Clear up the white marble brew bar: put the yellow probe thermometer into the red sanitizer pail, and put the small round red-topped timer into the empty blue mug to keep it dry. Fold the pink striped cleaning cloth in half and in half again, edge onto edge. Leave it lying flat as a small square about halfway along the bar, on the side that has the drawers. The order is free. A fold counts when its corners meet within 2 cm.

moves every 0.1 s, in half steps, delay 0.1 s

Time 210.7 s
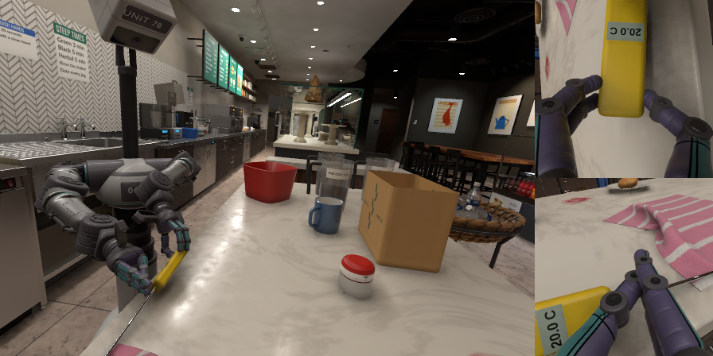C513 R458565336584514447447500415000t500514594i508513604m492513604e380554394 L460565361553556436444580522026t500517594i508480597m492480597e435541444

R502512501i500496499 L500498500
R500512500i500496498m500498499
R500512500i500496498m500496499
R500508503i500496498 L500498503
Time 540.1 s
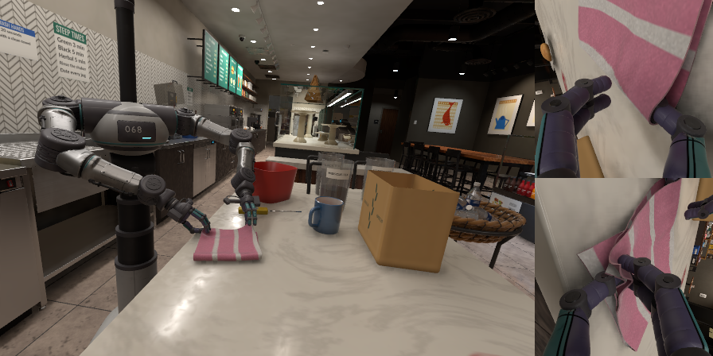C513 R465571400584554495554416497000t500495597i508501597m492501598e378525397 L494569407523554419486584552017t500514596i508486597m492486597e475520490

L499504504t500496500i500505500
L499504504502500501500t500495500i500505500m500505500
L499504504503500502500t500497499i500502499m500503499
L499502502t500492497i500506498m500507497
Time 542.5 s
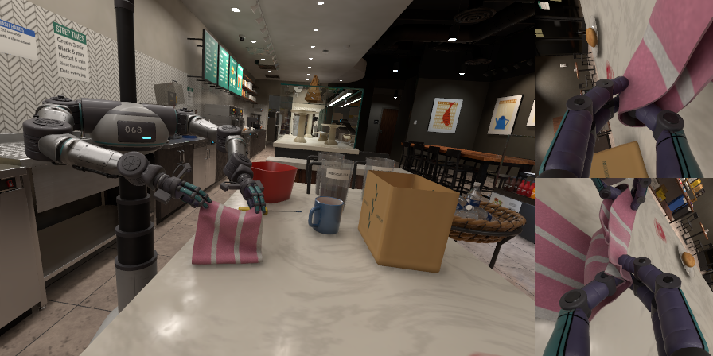C513 R470544376593533484516424437000t500495597i508501597m492501598e376517393 L499546377541536416485593533000t500502597i508498598m492499598e465517464

R505492469516510495500 L506500462492494497500
R503496482504504498500 L503502480
R499506502490496503500 L502504501500500500500
R497514520481488506500 L499510522508504503500
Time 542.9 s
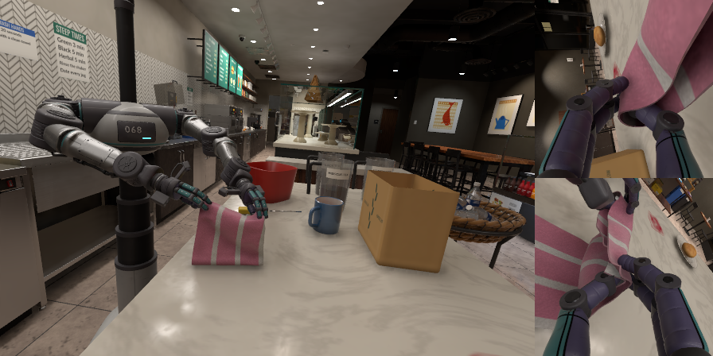C513 R470544372593533483514426434000t500495597i508501597m492501598e379514394 L500547372543533416485594530000t500502597i508498598m492499598e458518456

R495520531476484510500 L495514534511506505500
R493522537471484509500 L494516538512508504500
R492522539470484508500e480540497 L495516541512508504500e537492544
R490524540471484506500e483538500 L494518542512506507500
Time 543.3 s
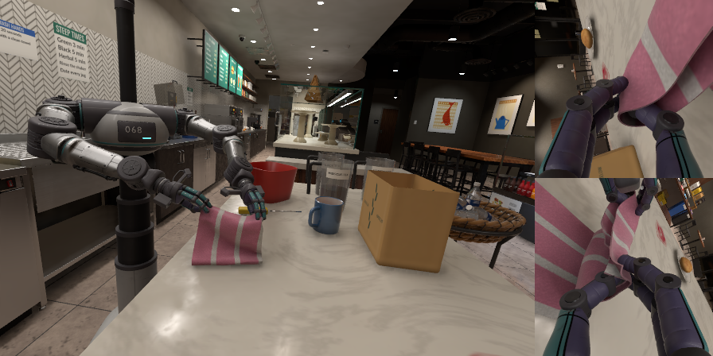C513 R469548379593535487525416452000t500495597i508501597m492501598e376520394 L499551380538542417484591538000t500502596i508498598m492499598e466516466

R492526541474484506500e485536504 L493520544512506507500t500483489
R493524537474486506500e489530505 L493520540514506505500
R494524532474486506500 L495520534512506504500
R493524530476488505500 L496520529509506504500
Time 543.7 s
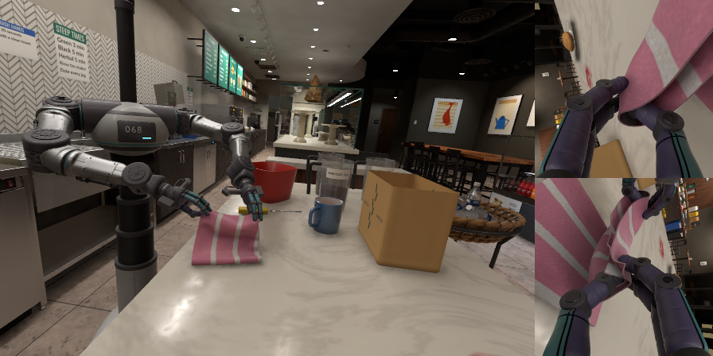C513 R467554387593536490532409473000t500495597i508501597m492501598e373526394 L498555388532551420482586547000t500502596i508498598m492499598e471514473

R494524528482490504500 L496520529508506503500
R494526528486490505500 L496520526506504502500
R496526526490492507500 L497520525506504502500
R497526525490492507500 L496522522
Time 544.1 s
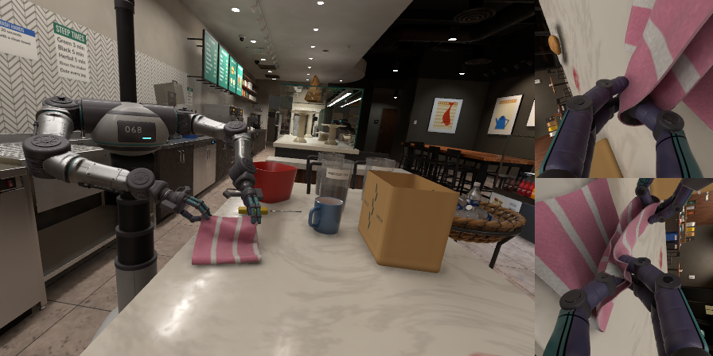C513 R466560393592539492537408485000t500495597i508501597m492501598e373529395 L497560394528555421482583552000t500502596i508498598m492499598e473513476

R496526522491492506500 L496522522504504501500
R495524521491492506500 L497522520504504501500
R496522519491494506500 L499520519503502502500
R497520518494494505500 L497516515503502502500
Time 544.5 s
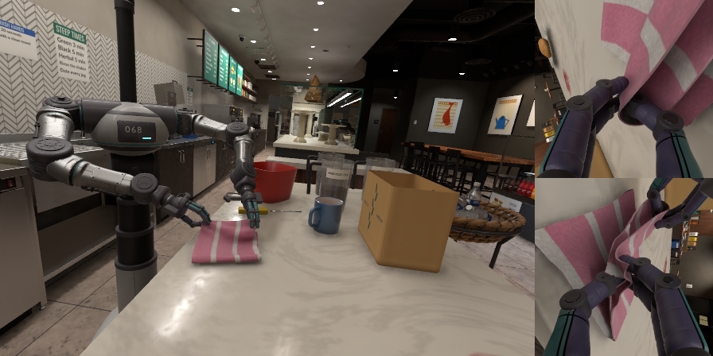C513 R465565397591542494542409494000t500495597i508501597m492501598e373531397 L496565398526557422482582555000t500502596i508498598m492499598e474515479

R498516513495496504500 L496512512
R498508506496498502500 L498506506503502500500
L500502503
L500500500500500500500
